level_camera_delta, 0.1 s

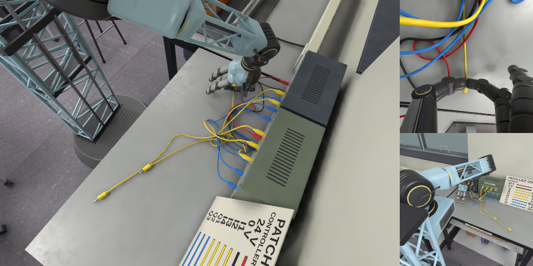R 156 680 562, -12 97 19, -98 -14 13, 0, tips 0 -11 159, 30 99 175, 0 7 161, -30 95 176. Camera 712, 2 89 46, 100 -3 0

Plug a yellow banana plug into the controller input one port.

R509484503501514499500t500515489i500497501m500477483r500499500
